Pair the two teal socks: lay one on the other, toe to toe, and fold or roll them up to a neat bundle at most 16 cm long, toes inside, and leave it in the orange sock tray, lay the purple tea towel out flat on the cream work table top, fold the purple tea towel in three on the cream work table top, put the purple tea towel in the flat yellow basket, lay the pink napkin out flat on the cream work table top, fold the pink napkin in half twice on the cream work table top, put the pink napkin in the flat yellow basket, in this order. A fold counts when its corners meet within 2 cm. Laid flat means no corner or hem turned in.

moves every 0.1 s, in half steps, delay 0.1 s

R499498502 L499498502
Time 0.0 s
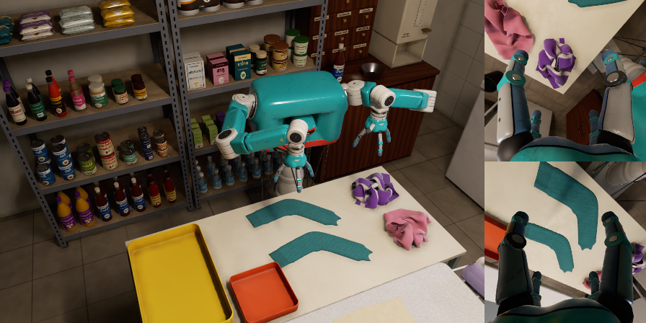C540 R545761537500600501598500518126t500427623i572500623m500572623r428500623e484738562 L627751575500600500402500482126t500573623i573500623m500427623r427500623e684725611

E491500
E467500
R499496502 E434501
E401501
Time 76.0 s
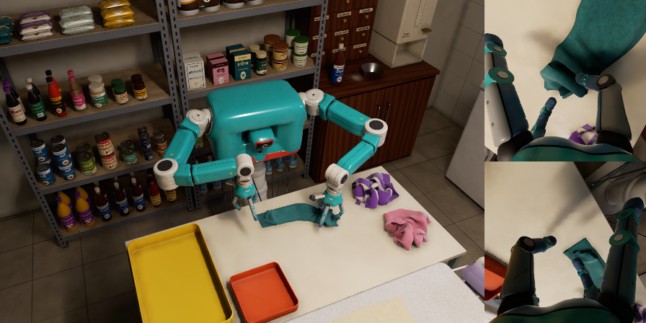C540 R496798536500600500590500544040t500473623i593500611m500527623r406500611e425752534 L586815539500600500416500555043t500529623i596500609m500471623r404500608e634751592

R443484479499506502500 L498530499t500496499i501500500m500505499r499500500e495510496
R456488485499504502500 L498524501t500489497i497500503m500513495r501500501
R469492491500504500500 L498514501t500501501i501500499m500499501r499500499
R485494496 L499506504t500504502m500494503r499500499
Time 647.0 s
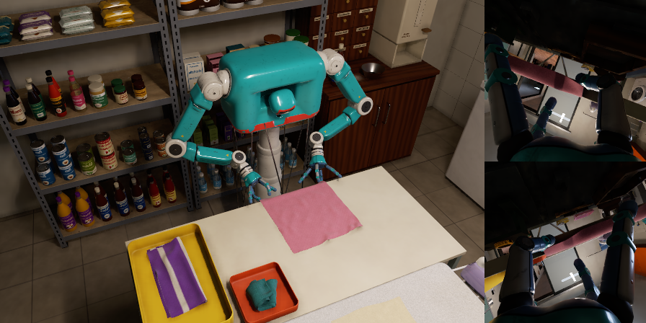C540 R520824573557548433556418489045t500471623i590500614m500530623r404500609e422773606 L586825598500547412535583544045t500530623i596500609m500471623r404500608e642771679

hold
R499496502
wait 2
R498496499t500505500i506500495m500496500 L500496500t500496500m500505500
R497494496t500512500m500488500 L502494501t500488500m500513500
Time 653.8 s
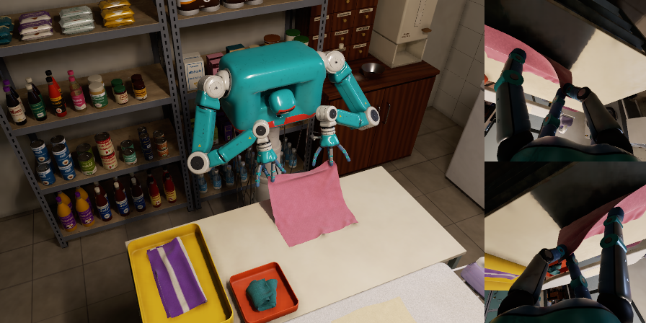C540 R525784561518591462562460433000t500494625i580500620m500507628r424500622e452768569 L592785586512591460503540591000t500505625i575500622m500494628r425500622e641767642

R505472485520510505500m500478489e516450445 L504470487518490509500e519456447
R505472485520510505500e517456457 L506472487519490507500e519454452
R504476487517510506500e514464467 L506474487517492506500e516460463
R504480491512506504500 L504480491513494506500e510472476
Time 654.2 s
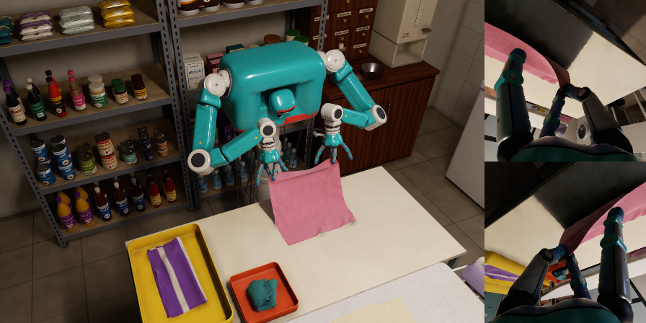C540 R526779557511596474558473423000t500494625i580500620m500507628r424500622e456756556 L594779582509596473494528596000t500505625i575500622m500494628r425500622e644758631

R504486496508504502500e507482486 L503486495507496504500
R502492501 Le504490493
hold
hold
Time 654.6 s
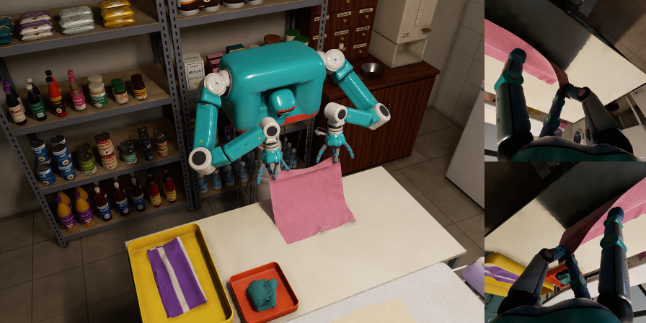C540 R527776556508598480556479420000t500494625i580500620m500507628r424500622e457752553 L594777581508598480490521597000t500505625i575500622m500494628r425500622e646754627

hold
hold
hold
hold
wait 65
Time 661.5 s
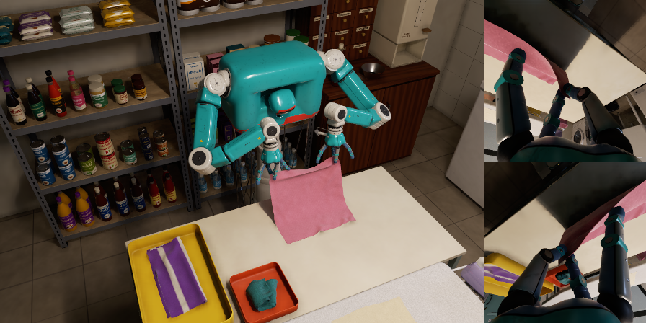C540 R527776556508598480556479420000t500494625i581500620m500507628r424500622e457752553 L594777581508598479491521597000t500505625i575500622m500494628r425500622e646754627

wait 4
R498500499504500497500e490496497 L500500500500500504500e507496504
R498504499507500495500e482492496 L501504498500500509500
R499506497509500491500 L504506497503500513500e519492516
R499508497512500490500e469492500 L504508497503500517500e523488520
R497510496512500488500e462484497 L506510496502500519500e529484523
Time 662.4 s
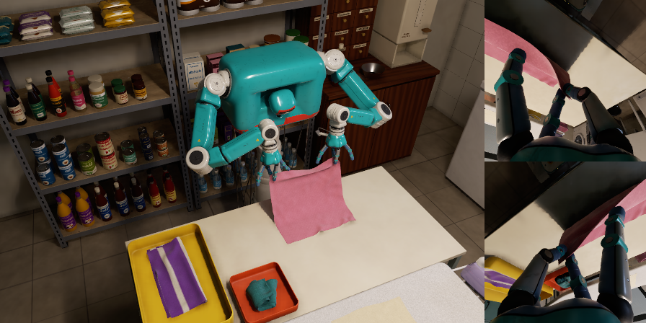C540 R527778555513598486555481419000t500494625i581500620m500507628r424500622e452751553 L595778580500598481489519598000t500505625i575500622m500494628r425500622e650752630

R498510495513500487500e462482497 L506512496502500519500e529484523
R499510493513498487500 L504512496502500519500
R499510493513498487500 L504510496502500519500
R499512493515500487500 L505510494502500519500
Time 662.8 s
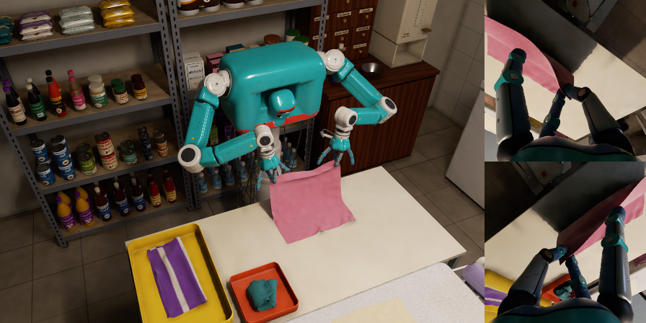C540 R527781554522597496554484417000t500494625i581500620m500507628r424500622e445749554 L595782579486597482486516598000t500505625i575500622m500494628r425500622e654751636

R501512494515500487500 L505512494502500519500
R499510493513500487500 L505512494500500518500
R499510493513500487500 L507510495500500518500
R500510491513500487500 L506510496500500518500
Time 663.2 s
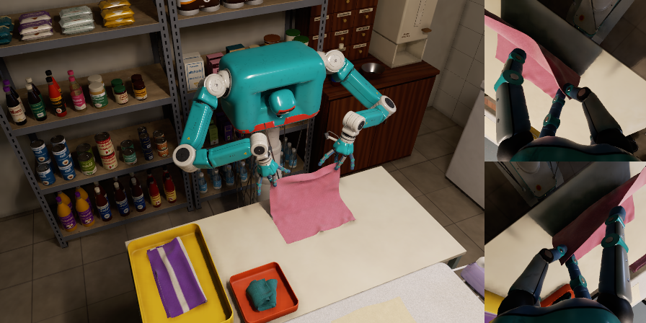C540 R527784552531595506553488416000t500494625i582500620m500507628r424500622e440752557 L596785577473595483485513598000t500505625i575500622m500494628r425500622e655753641

R500512491512500486500 L506512496502500519500
R500512491512500486500 L504512496502500519500
R500510491513500487500 L504510493500500518500
R501512489512502488500 L504510491500500518500
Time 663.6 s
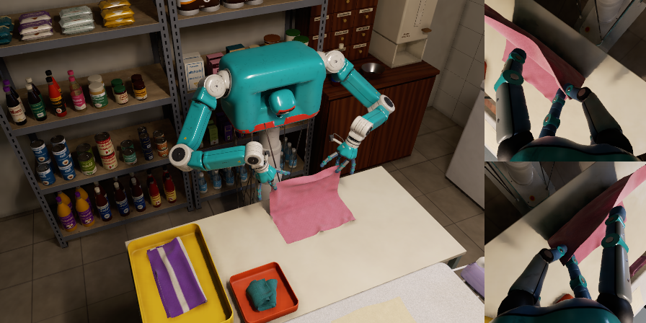C540 R527786551540591514552490415000t500494625i582500620m500507628r424500622e437753560 L597787576462591484483510598000t500505625i575500622m500494628r425500622e655755645

R503514486512502488500 L505512489502500519500
R505514480512498490500 L507514486503500517500
R507514477512496495500 L510514480505502513500
R511514470510496498500 L512514470505504507500
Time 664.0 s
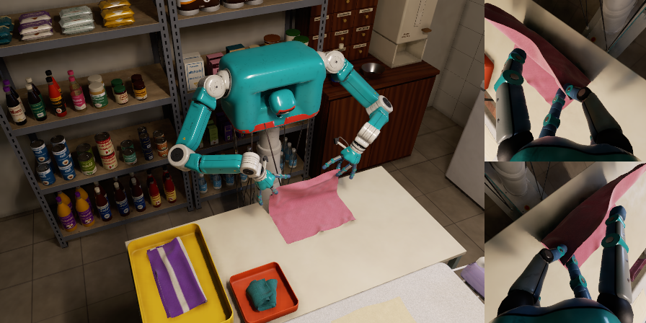C540 R528790548547585523551494414000t500494625i582500620m500507628r424500622e436755562 L598791574450585486482506598000t500505625i575500622m500494628r425500622e654757647

R512516466507496499500 L513516464504504504500
R510514471504498500500 L510514471504504504500
R508508479504498500500 L507508481
R504502491 L502502492
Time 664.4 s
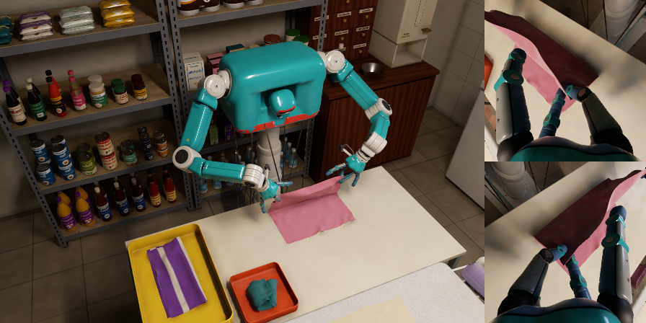C540 R531794541548583529553499415000t500494625i582500619m500507628r424500622e441756560 L601795567445583491485501599000t500505625i575500622m500494628r425500622e652757641

R501498498 L501498498500500500500
hold
hold
hold
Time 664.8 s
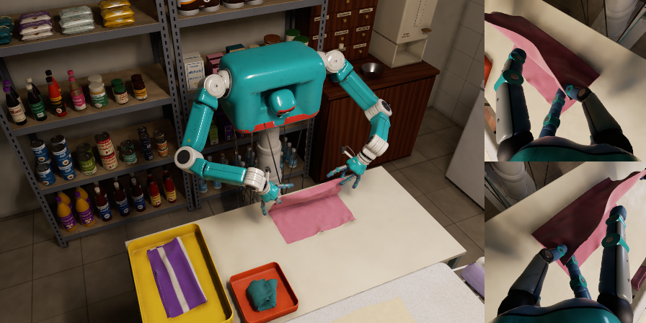C540 R531794539548583530554500416000t500494625i582500619m500507628r424500622e443756559 L601795566444583491485500599000t500505625i575500622m500494628r425500622e651757640

hold
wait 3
R500496500
R503496495501498503500 L502498496503502499500
R505498489504496504500 L504500491507504499500
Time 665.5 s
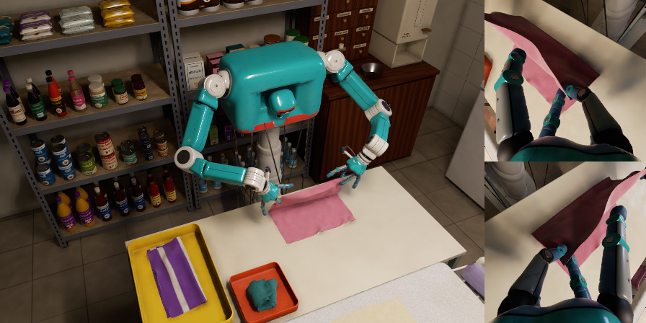C540 R531794539547583530554500416000t500494625i582500619m500507628r424500622e443755559 L601795566445583492485500599000t500505625i575500622m500494628r425500622e651757640

R506502483507496508500 L506500483510504498500
R508504479508494511500 L507502477513506497500
R510506476508494511500 L508504475514506498500
R512506475508494511500 L509506473513506497500
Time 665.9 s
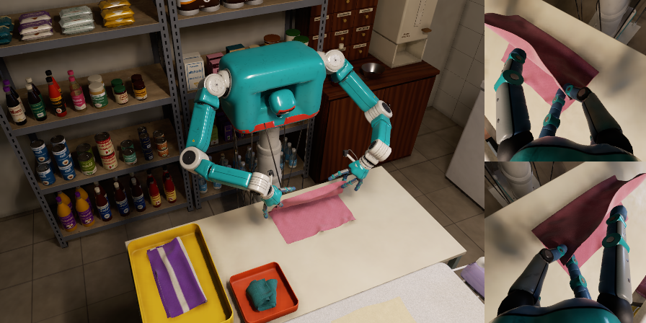C540 R533796535541584537557508418000t500494625i582500619m500507628r424500622e449754556 L603797562446584501489492599000t500505625i575500622m500494628r425500622e649755633

R512508475507494512500 L508508475513506495500
R511510474505494513500 L508510475514506494500
R511514474505494513500 L508514475512506493500
R511516474505496513500 L506516474512506493500
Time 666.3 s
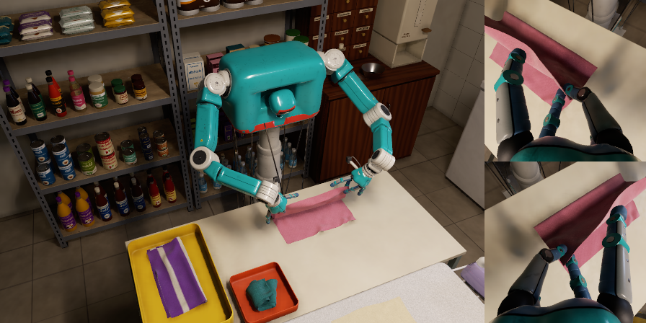C540 R535799529531585543559518421000t500494625i583500619m500507628r424500622e459750551 L605799556449585512493482598000t500505625i575500622m500494628r425500622e645751623

R509518478505496513500 L504518478512504493500
R508516479503496513500 L503516479511502492500
R508512484502496510500 L504512484508502493500
R507508490501498507500 L503508490504502496500
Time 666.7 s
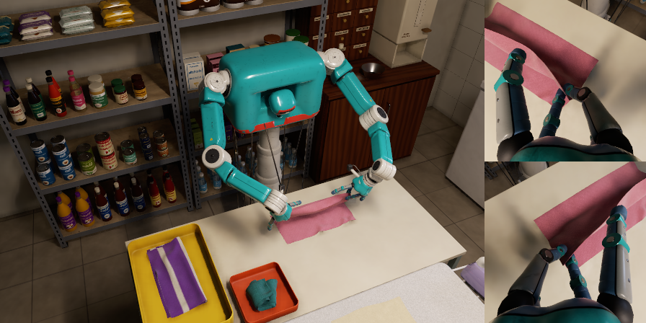C540 R537803524521586547560527424000t500494625i583500619m500507628r424500622e474746548 L606804551454586522495473596000t500505625i575500622m500494628r425500622e636746611

R504504497 L502504496
hold
hold
hold
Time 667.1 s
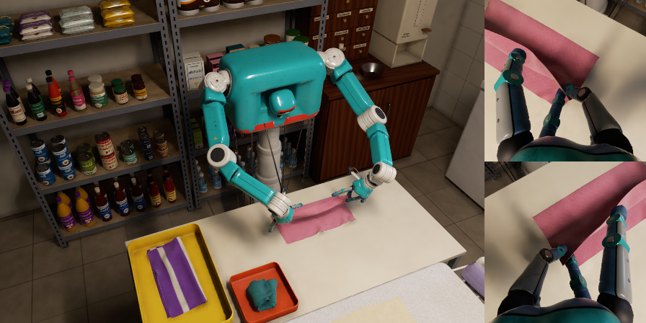C540 R538804523519586547559528425000t500494625i583500619m500507628r424500622e476745548 L607805550455586522495473596000t500505625i575500622m500494628r425500622e635746609

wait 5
R500502496497504501500 L503502499499496497500
R502506492495508502500 L504506496496492494500
R504508491490512502500 L504508491495488493500
R504510488488514501500 L505510489493486492500
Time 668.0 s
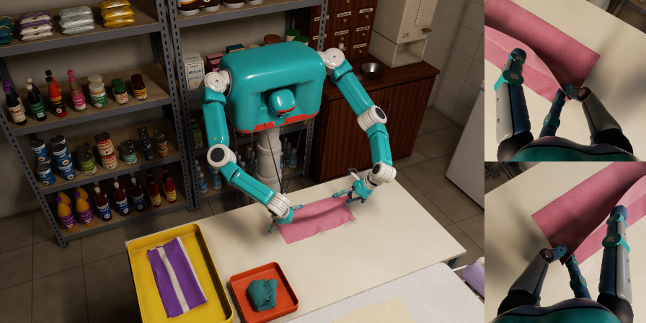C540 R538806522521587544556526421000t500494625i583500619m500507628r424500622e476746548 L607806549456588519491474596000t500505625i575500622m500494628r425500622e635747610

R502512487488516501500 L506512492493486492500
R504512488487516503500 L506514492494486490500
R504508491490512502500 L506510492493486492500
R504506493493508501500 L504504496494490495500
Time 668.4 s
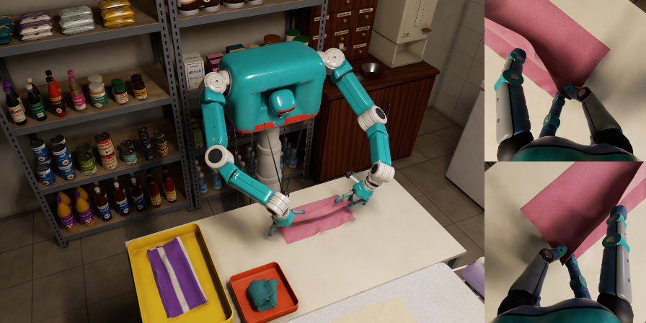C540 R539808519523591535547521414000t500494625i583500619m500507628r424500622e474747549 L609809547460591511480479596000t500505625i575500622m500494628r425500622e636748612

R502502496496506500500 L503502499
hold
hold
hold
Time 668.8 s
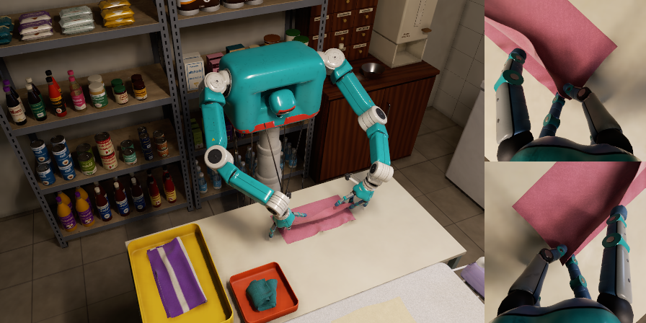C540 R540810518524592531543518412000t500494625i583500619m500507628r424500622e473747549 L610811546462592507475482595000t500505625i575500622m500494628r425500622e637749613

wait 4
L498496504
hold
hold
hold
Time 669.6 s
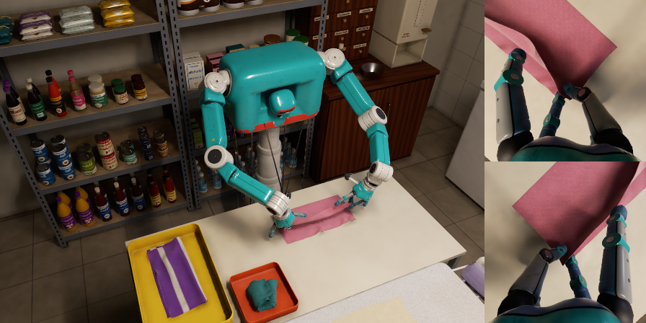C540 R540810518524592531543518412000t500494625i583500619m500507628r424500622e473747549 L609810546462592507476482595000t500505625i575500622m500494628r425500622e637749613

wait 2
R500498500496494503500 L501498498500508496500
R502500496493486505500 L500500496500516491500
R504504496491480509500 L499502493497524487500
R504506496488478512500 L501504494495530487500
R506508496482482513500 L501504494496530485500
